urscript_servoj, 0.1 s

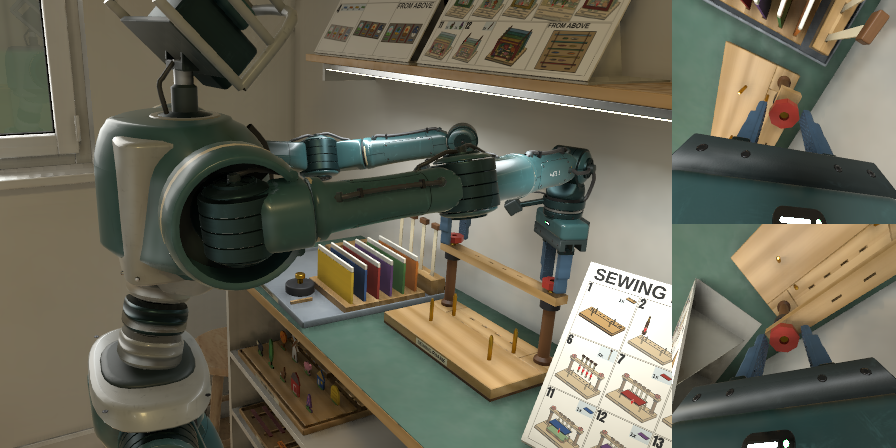R joints 96 6 -106 33 106 -87 -138, 639 -132 191, 0 0 -100, 30 96 0, 47. L joints 80 15 -64 51 68 -102 139, 611 146 189, 0 0 -100, 96 29 0, 47. Torso joints 451. Base. Camera -128 -950 615, 37 88 -30, 92 -38 2
servoj([1.6691, 0.1057, -1.8454, 0.5683, 1.8475, -1.5115, -2.4007]) # right
rq_move(146) # right
servoj([1.4009, 0.2537, -1.1199, 0.8973, 1.1828, -1.7716, 2.4278]) # left
rq_move(146) # left
set_torso([0.451])
set_base([0.000, 0.000, 0.0000])

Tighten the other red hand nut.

servoj([1.6756, 0.1037, -1.8691, 0.5670, 1.8718, -1.5058, -2.7838]) # right
rq_move(239) # right
servoj([1.4005, 0.2523, -1.1146, 0.8986, 1.1759, -1.7761, 2.8119]) # left
rq_move(239) # left
set_base([0.000, 0.000, 0.0001])
